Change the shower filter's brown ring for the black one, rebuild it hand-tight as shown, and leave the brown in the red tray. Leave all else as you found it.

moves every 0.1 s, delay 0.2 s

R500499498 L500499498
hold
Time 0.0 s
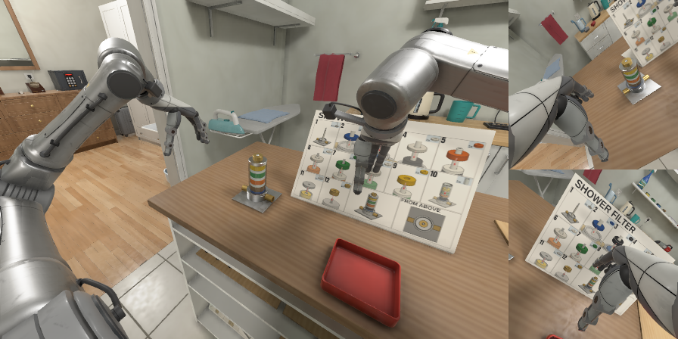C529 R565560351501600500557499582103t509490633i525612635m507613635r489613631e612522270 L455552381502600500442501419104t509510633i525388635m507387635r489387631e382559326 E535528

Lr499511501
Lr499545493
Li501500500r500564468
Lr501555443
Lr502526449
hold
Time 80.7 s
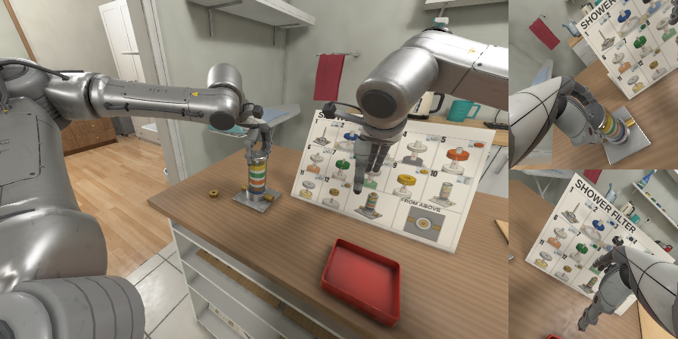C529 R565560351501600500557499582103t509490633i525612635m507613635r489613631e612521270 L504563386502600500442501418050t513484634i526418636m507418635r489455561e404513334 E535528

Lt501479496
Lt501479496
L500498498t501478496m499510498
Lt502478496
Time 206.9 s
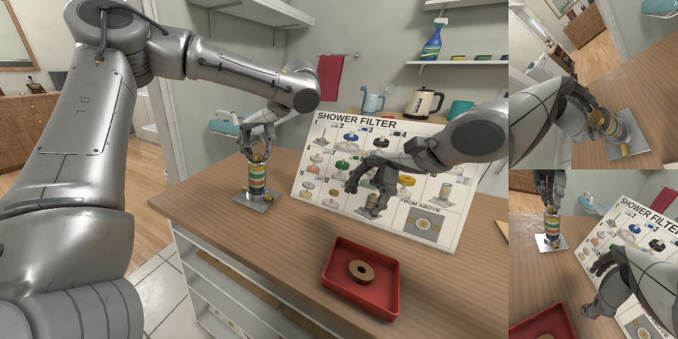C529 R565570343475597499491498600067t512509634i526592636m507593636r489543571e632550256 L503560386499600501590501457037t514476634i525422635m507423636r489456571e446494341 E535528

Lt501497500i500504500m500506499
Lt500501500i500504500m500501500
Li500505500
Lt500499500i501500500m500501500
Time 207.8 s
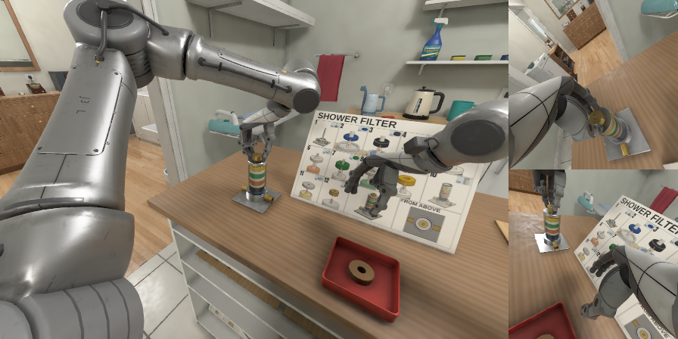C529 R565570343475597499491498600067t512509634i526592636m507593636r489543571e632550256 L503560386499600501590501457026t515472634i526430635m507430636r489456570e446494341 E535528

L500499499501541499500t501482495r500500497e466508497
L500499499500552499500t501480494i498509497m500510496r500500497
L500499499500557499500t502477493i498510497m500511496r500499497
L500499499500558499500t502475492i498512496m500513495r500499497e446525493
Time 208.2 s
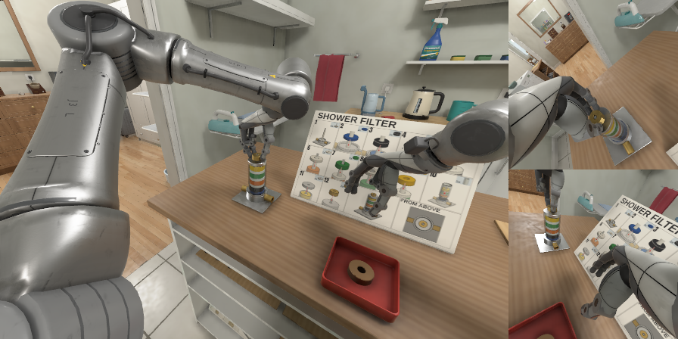C529 R565570343475597499491498600067t512509634i526592636m507593636r489543571e632550256 L503560386499600501577501437024t515471634i526430635m506430635r489456566e437496341 E535528

L500498499501558499500t502473491i498513496r500499497
L500498499500558499500t502473491r500499498
L500499498500558499500t502473491
L500499498500557499500t502473491r500499499
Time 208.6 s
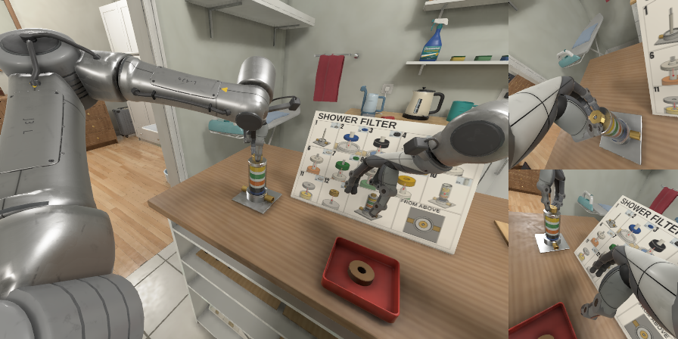C529 R565571343475597499491498600067t512509634i526592636m507593636r489543571e633551256 L504561386500600501498501400024t515471634i525431635m506431635r489455562e416505337 E535528

L500499498500555498500t501474491e483511492
L500499499499554498500t501474491
L500499499499553499500t501474491
L501499499499552499500t501474492
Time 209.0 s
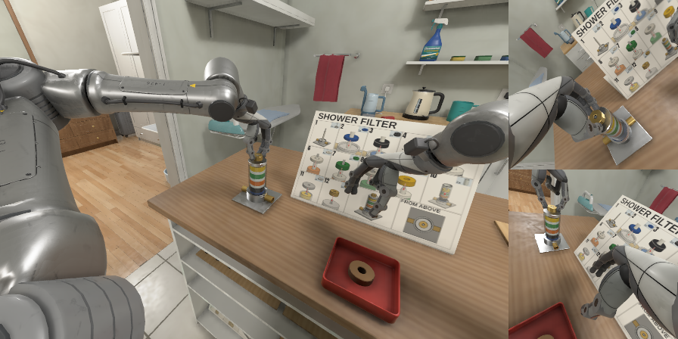C529 R566571343475597499491498600067t512509634i526592636m507593636r489543571e633551256 L504561386500600500427500432023t515470634i525430635m506431635r489454560e403513333 E535528

L501499499499553500500t501474492
L501499499499556500500t501474491
L501499498499558500500t500475491
L501499498498558500500t500475491
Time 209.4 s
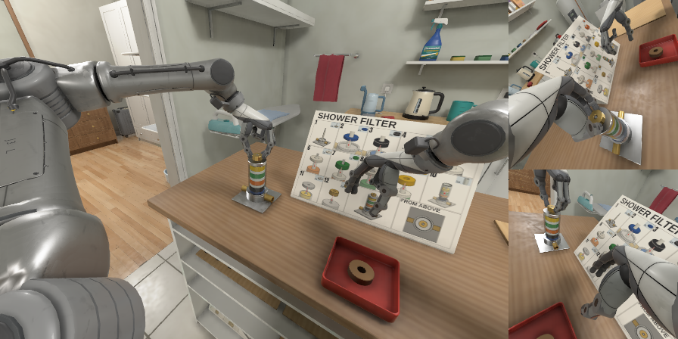C529 R566570343475597499491498600067t512509634i526592636m507593636r489543571e633550256 L504560386501600500400501500023t515470634i525430635m506431635r489454560e408513337 E535528

L500499498498559501500t500475491
L500500498499558501500t500476491e559505526
L500500498499550501500t500476491i498515495
L500499498499539502500t500476491
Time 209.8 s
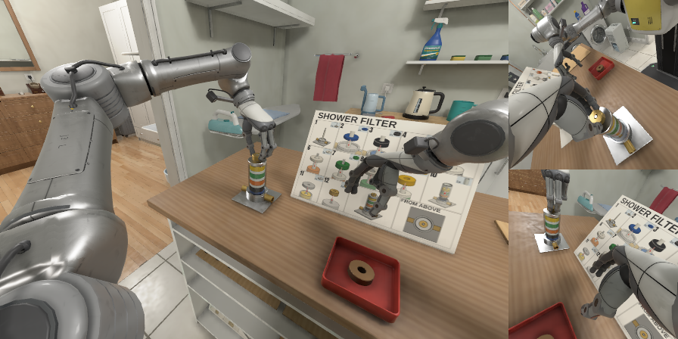C529 R565570343475597499491498600067t512509634i526592636m507593636r489543571e632550256 L504560385501600499432501573023t515469634i525429635m506431635r489454560e425515348 E535528

L499499498499524502500t500476492
Lt500476492
L499499498500502501500t499476492
Lt499475492
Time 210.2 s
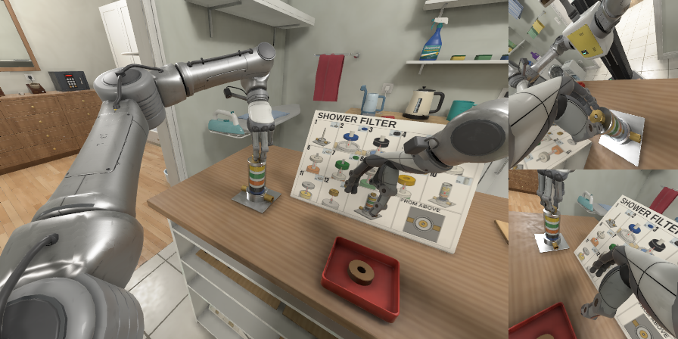C529 R565570343475597499491498600067t512509634i526592636m507593636r489543571e632550256 L504560385500600498482502598023t515469633i526430635m506431635r489454560e440517353 E535528

Lt499478492i498513496m500511495
Lt499490497i499506498m500505498
Lt500500499i500499500m500500501
Lt500501500m500499500
Li500499500
Lt500500501i500499500m500499499
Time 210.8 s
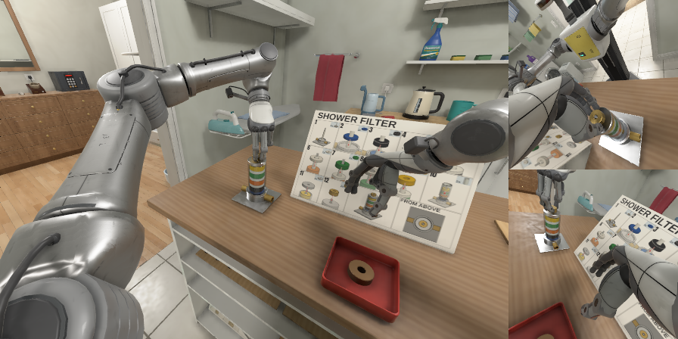C529 R565570343475597499491498600067t512509634i526592636m507593636r489543571e632550256 L504560385499600498484501599025t515471633i526429635m506430635r489454560e440517353 E535528

Lt500501500i500498500m500499500
Lt499505500i500494500m500494500r500501502
Lt499505500i500495500m500493500r500502505
Lt499503500i500497500r500501506
Lm501498500r500501506
Lr500501506
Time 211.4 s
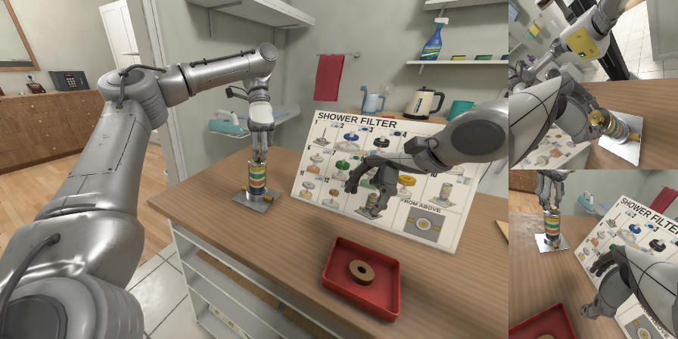C529 R565570343475597499491498600067t512509634i526592636m507593636r489543571e632550256 L504560385499600498484501599036t514476634i526423635m506424635r489455562e441517353 E535528

Lm500501500
L500499498500492500500m500501500
L500499498500480500500r500500501e488497496
L499499498501465500500r500500501
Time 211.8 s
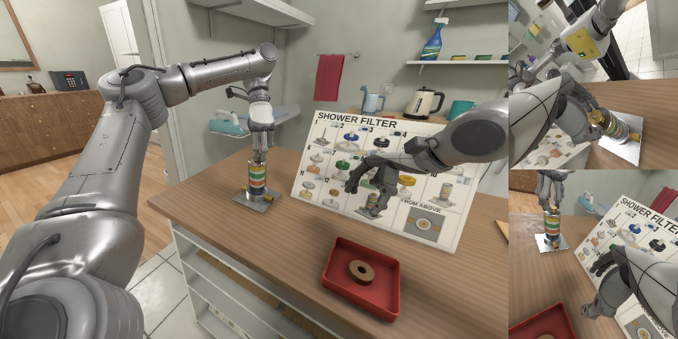C529 R565570343475597499491498600067t512509634i526592636m507593636r489543571e632550256 L504560385499600498484502599038t514476634i526422635m507422635r489456569e441517353 E535528

L499498499501452500500
L499498499500444499500e453496480
L500498499500442499500
L500497498501442499500
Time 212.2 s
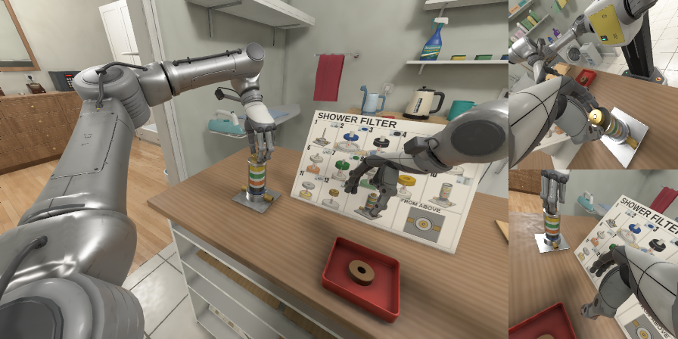C529 R565570343475597499491498600067t512509634i526592636m507593636r489543571e632550256 L504561385499600499451501587038t514476634i526422635m507422635r489456571e430515350 E535528

L500498497501442499500e456498473
L499498497501443498500
L500498498501446498500
L501498498502447499500
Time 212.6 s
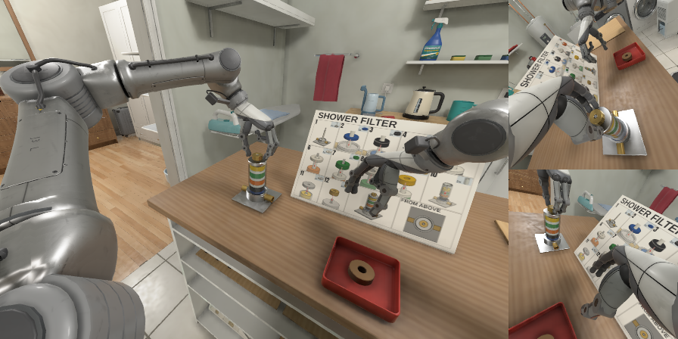C529 R566570343475597499491498600067t512509634i526592636m507593636r489543571e633550256 L504561386499600498401499514038t514476634i526422635m507422635r489456571e411514339 E535528

L502499498502447499500
L501499497502447499500
L501498497501445499500e515489505
L501498498501443500500
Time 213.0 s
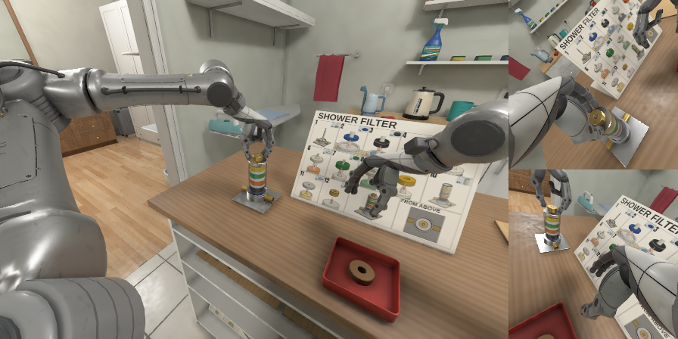C529 R566570343475597499491498600067t512509634i526592636m507593636r489543571e633550256 L504561386501600499419500442038t514476634i526422635m507422635r489456571e403515334 E535528

L501497499501441501500
L501498499501441501500e549473516
L501498499501442501500
L501498499501442502500e560473511
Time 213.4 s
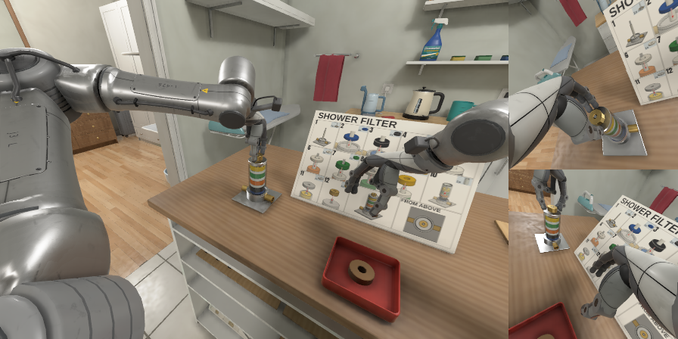C529 R566570343475597499491498600067t512509634i526592636m507593636r489543571e633550256 L503561386502600499485500401038t514476634i526422635m507422635r489456571e412509337 E535528

L501499499501442502500
L501497499501446502500
L501498498500456502500e548483502
L500498498500470502500e537483496
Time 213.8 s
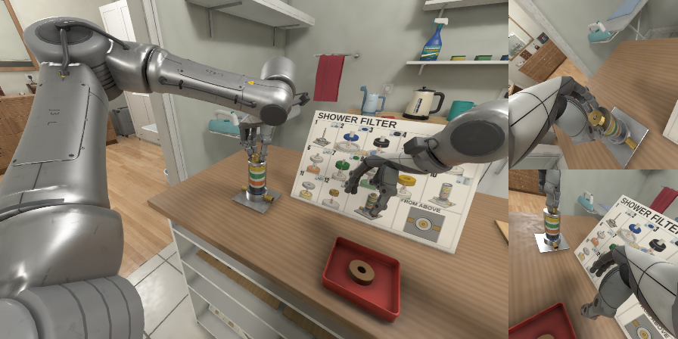C529 R565570343475597499491498600067t512509634i526592636m507593636r489543571e632550256 L503561386502600501553500415038t514476634i526422635m507422635r489456571e432499341 E535528

L500497497500485502500
hold
hold
hold
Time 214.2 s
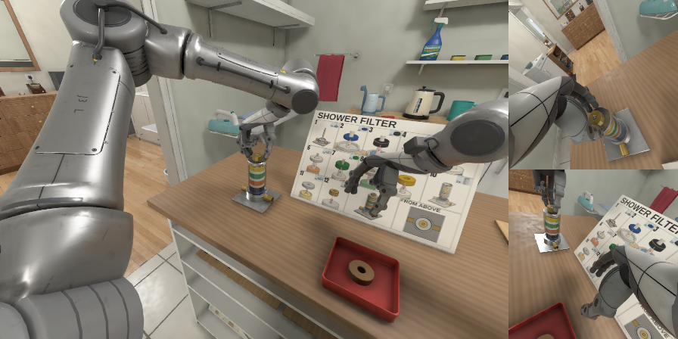C529 R565570343475597499491498600067t512509634i526592636m507593636r489543571e632550256 L503560386500600502590501457038t514476634i526422635m507422635r489456571e445493341 E535528

hold
L500499499m500501500
Lt501496500i500504500m500505500
Lm500505500
Li500505500m500505500
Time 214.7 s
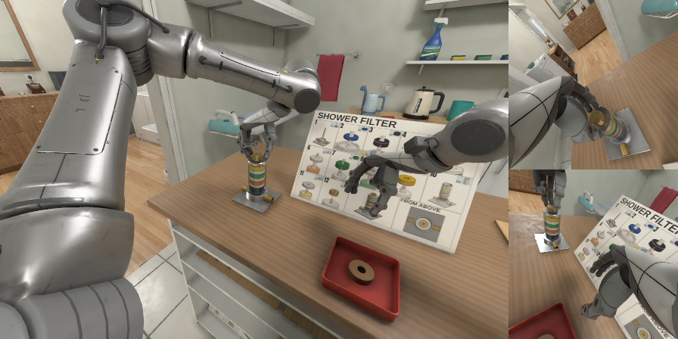C529 R565570343475597499491498600067t512509634i526592636m507593636r489543571e632550256 L503560386499600502590501457038t514476634i526422635m507423635r489456571e446493341 E535528

Lt500497500i500505500m500505500
Lm500505500
Lt500497500i500505500m500501499
Li499501500m500502499
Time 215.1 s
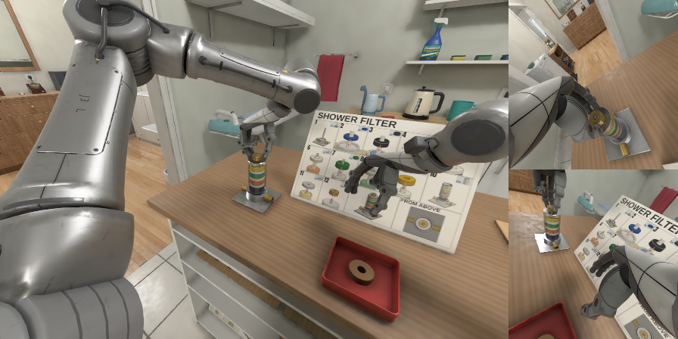C529 R565570343475597499491498600067t512509634i526592636m507593636r489543571e632550256 L503560386499600502590501457029t515473634i526427635m507428635r489456571e446493341 E535528

Lt501486497i499506498m499507497r500500498
Lt502476492i498511496m499512495r500500497
L500499498500501500500t501481494i499509497m500510496r500500497
L500499499500509500500t501481494i499510497m500511496r500500497
L500499499500521499500t501482495r500500497
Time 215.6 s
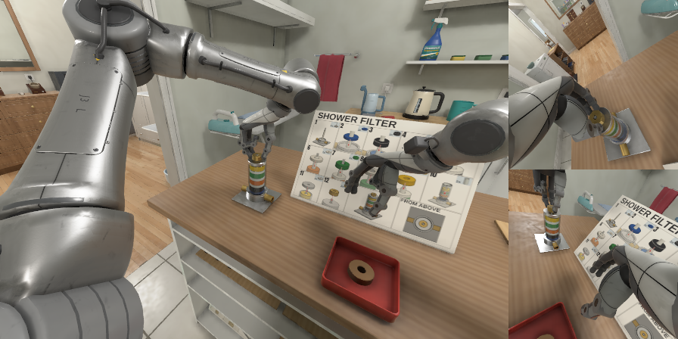C529 R565570343475597499491498600067t512509634i526592636m507593636r489543571e632550256 L503560386499600502590501457024t515471634i526430635m506430635r489456570e446493341 E535528

L499499499500536499500t501482495r500500497e470507498
L499499499500549499500t501480494r500500497
L500499499501556500500t502476493i498511497m500512496r500499497
L500499499501558499500t502474491i497512496m500513495r500499497e445524494
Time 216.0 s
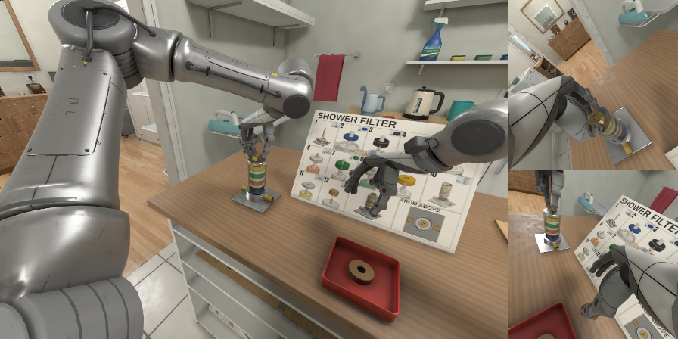C529 R565570343475597499491498600067t512509634i526592636m507593636r489543571e632550256 L503560386500600501575501434023t515471634i526431635m507431635r489456566e439495340 E535528

L500499499500558499500t502472491r500499497
L500499498500558499500t502472490r500499498
L500499498500558499500t502472491r500499498
L499499498500558499500t502473490r500498499
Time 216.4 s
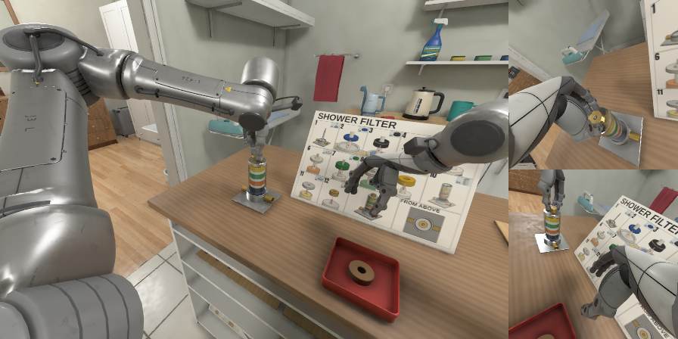C529 R565570343475597499491498600067t512509634i526592636m507593636r489543571e633551256 L504561386501600501504501400023t515471634i526431635m507431635r489455562e418504338 E535528

L499499499500556499500t502473491e480513491
L499499499499554499500t502473491i498513496
L499499499499553499500t502474491m499514495
L499499500499552499500t502474491m499514494
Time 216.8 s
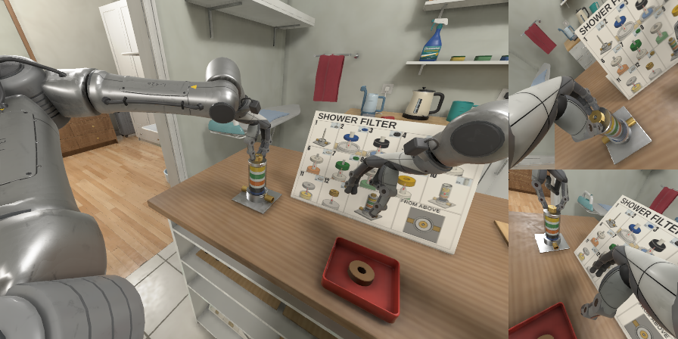C529 R566571343475597499491498600067t512509634i526592636m507593636r489543571e633551256 L504561386500600500438500422023t515470634i525431635m507431635r489454560e404513333 E535528

L500499500499553499500t502474491
L500500500499556499500t501474491
L500500500499558500500t501474491
L500500499499558500500t501475491
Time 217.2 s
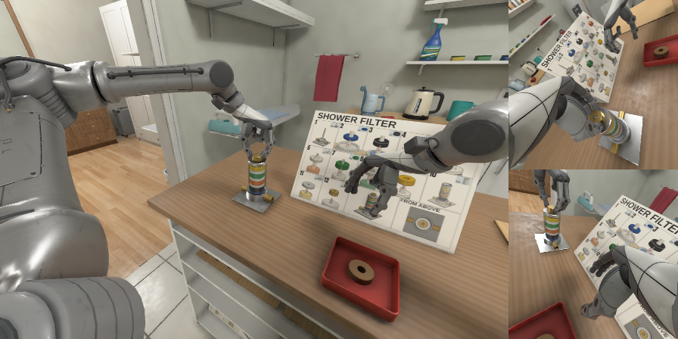C529 R566570343475597499491498600067t512509634i526592636m507593636r489543571e632550256 L504560386500600500400500494022t515469634i526430635m506431635r489453560e407513336 E535528

L501500499499558501500t501475491m500515494
L501500499499558501500t501475491e559505527
L501500499499553501500t501475491
L501500499499543502500t501475491
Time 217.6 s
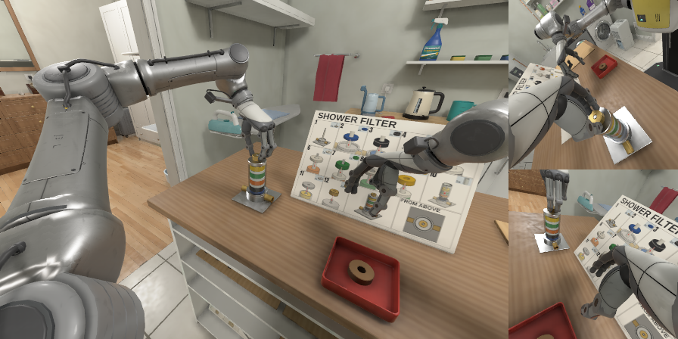C529 R565570343475597499491498600067t512509634i526592636m507593636r489543571e632550256 L504561385501600500427501569022t515469634i526430635m506430635r489453560e424515347 E535528

L501500499499529502500t501475491
Lt501475491
L500500498500504501500t500475491
Lt500475491
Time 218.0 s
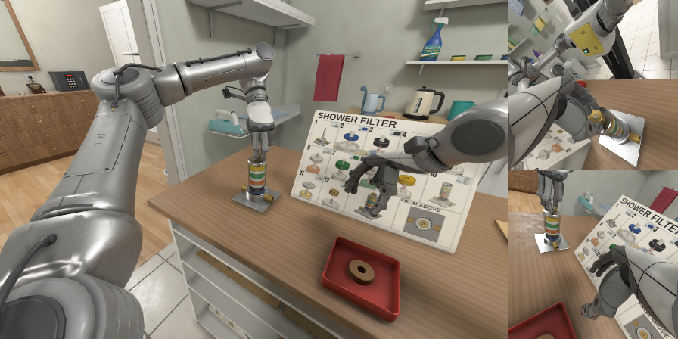C529 R565570343475597499491498600067t512509634i526592636m507593636r489543571e632550256 L504560385500600499480501598022t515469634i526430635m507430635r489453560e439516353 E535528

Lt500475491
Lt500486496i499508498m500508497
Lt500499500i500501500m500501500
L501499499t500501500i500499500m500499500
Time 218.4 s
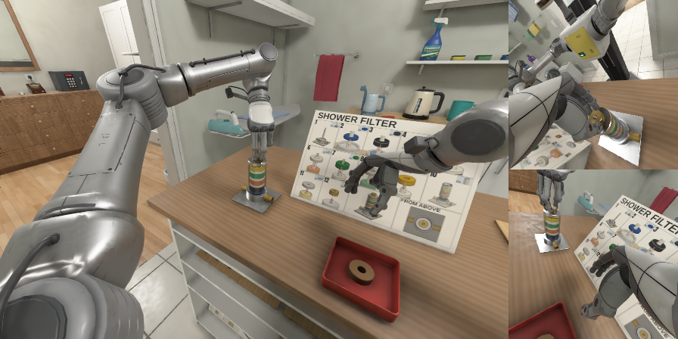C529 R565570343475597499491498600067t512509634i526592636m507593636r489543571e632550256 L504560385499600499484501599022t515469634i526430635m507431635r489453560e440516353 E535528

hold
Li500499500m500499500
Lt500501500
Lt499504500i499496500m500496500
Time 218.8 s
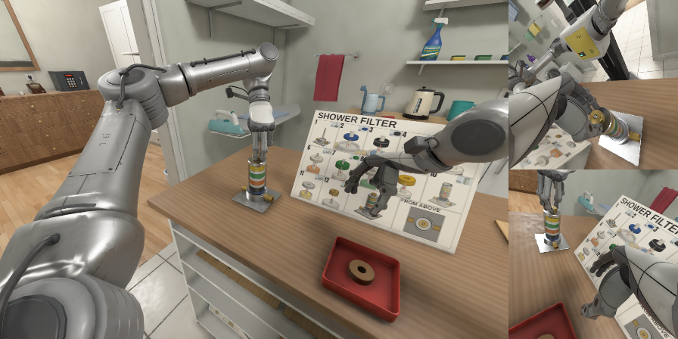C529 R565570343475597499491498600067t512509634i526592636m507593636r489543571e632550256 L504560385499600499484501599027t515471634i526428636m507428636r489453560e441516353 E535528

Lt499507500i499494499m500493499r500502505
Lt499505500i499493499
L500499498t500502500i500497500m500497500r500501506
Lr500501506
Lr500501505
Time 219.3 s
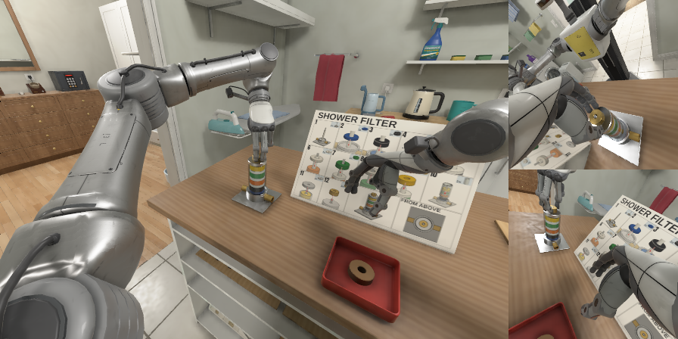C529 R565570343475597499491498600067t512509634i526592636m507593636r489543571e632550256 L504561385499600499484501599036t514476634i525424635m507423635r489454563e441516353 E535528

L500499498500495500500i500501500r500501504e500498499
L500499498500484500500
L500499498500470500500
L499499499500456500500e464496488
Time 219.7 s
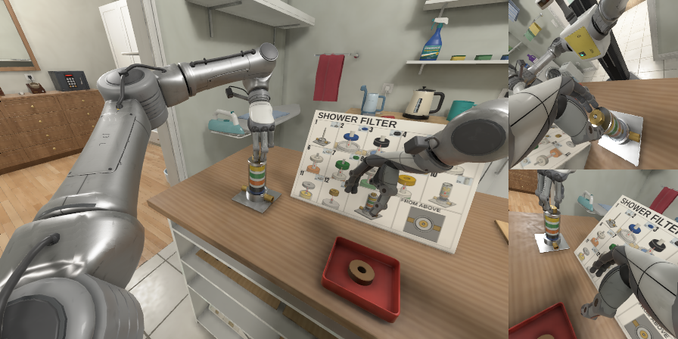C529 R565570343475597499491498600067t512509634i526592636m507593636r489543571e632550256 L504561385499600498483501599038t514477634i525422635m507422635r489456570e440516353 E535528

L499498499501446500500
L499497498501442499500
L499498498501441498500e451497473
L500498498501442498500
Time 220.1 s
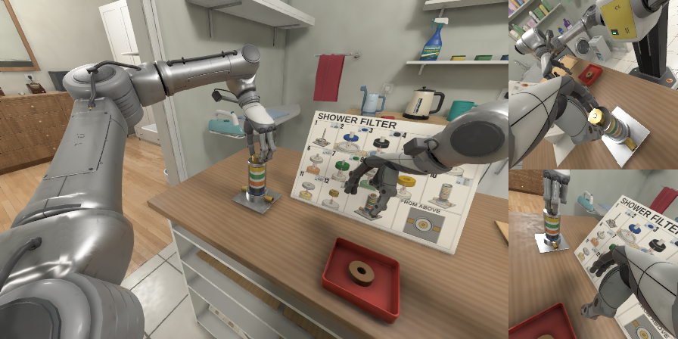C529 R565571343475597499491498600067t512509634i526592636m507593636r489543571e632550256 L504562385499600498440501580038t514476634i525422635m507422635r489456571e427515348 E535528

L500498498501443499500
L501498498501445499500
L501498498501446498500
L501498497502447498500
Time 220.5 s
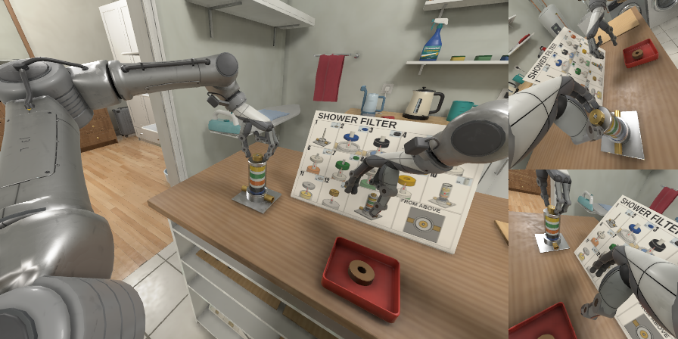C529 R566570343475597499491498600067t512509634i526592636m507593636r489543571e633550256 L504561386500600498401500510038t514476634i525422635m507422635r489456571e409514338 E535528

L501498497502447499500e500495497
L502498497501446500500
L502498498501444500500
L501498499502442500500e536479513
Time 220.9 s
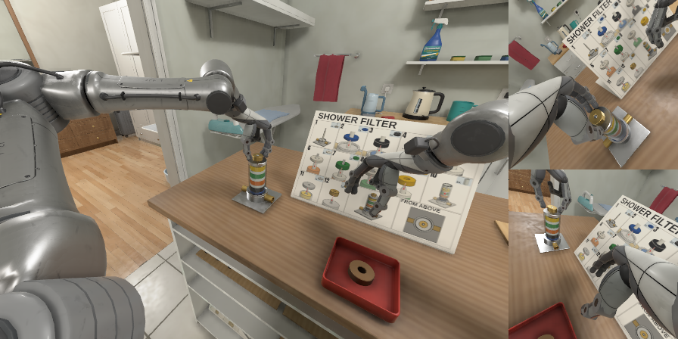C529 R566570343475597499491498600067t512509634i526592636m507593636r489543571e633550256 L504561386501600499421500439038t514476634i525422635m507422635r489456571e403514333 E535528

L501498499502441501500
L501498499501441501500
L501498499501442501500e559473512
L500498499500442502500
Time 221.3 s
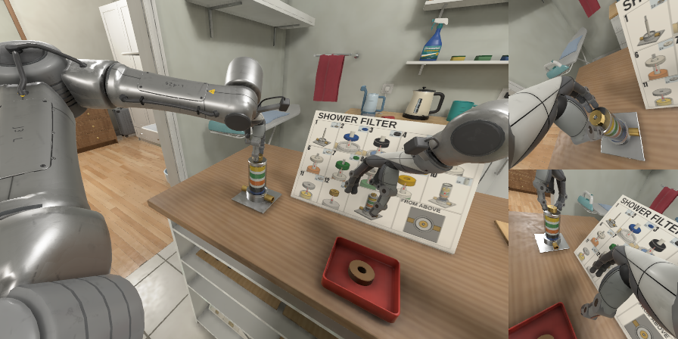C529 R566570343475597499491498600067t512509634i526592636m507593636r489543571e633550256 L504561386502600500499500400038t514476634i525422635m507422635r489456571e415506337 E535528

L500497498500444502500
L501498498500453502500e551484503
L501498498500465502500e542482497
L500497498501481502500
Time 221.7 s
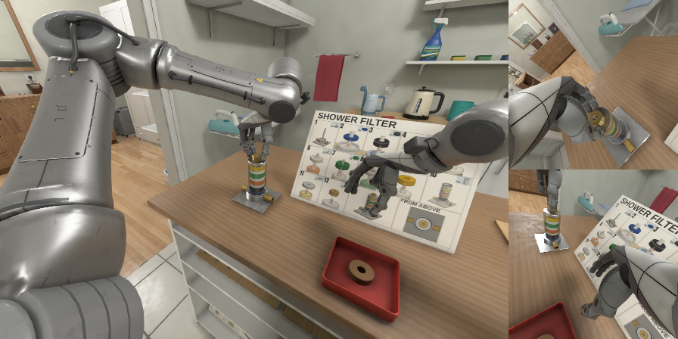C529 R565570343475597499491498600067t512509634i526592636m507593636r489543571e632550256 L503561386502600501565500424038t514476634i525422635m507422635r489456571e436497341 E535528

L499497498501493501500
hold
hold
hold
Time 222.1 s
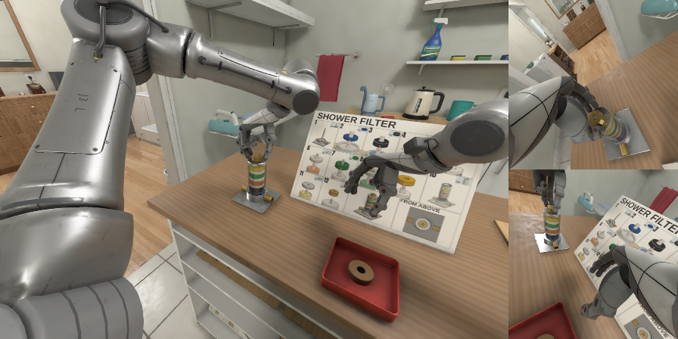C529 R565570343475597499491498600067t512509634i526592636m507593636r489543571e632550256 L503561386500600502590501457038t514476634i525422635m507422635r489456571e446493340 E535528

hold
Lt500498500i500503500m500504500
Lt501496500i500504500m500505500
Li500504500m500505500
Lt500497500i500504500m500505500
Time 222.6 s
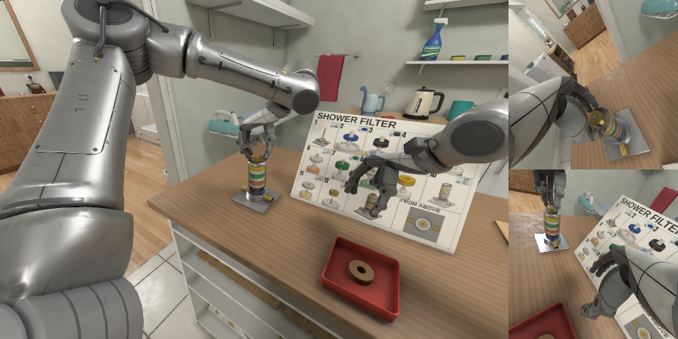C529 R565570343475597499491498600067t512509634i526592636m507593636r489543571e632550256 L503561386500600502590501457037t514476634i525423635m507422635r489456571e446493340 E535528

Lt500497501i500504500m500505500
Lt500502500i500504500m500505500
Li500504500m500501500
Li500505500
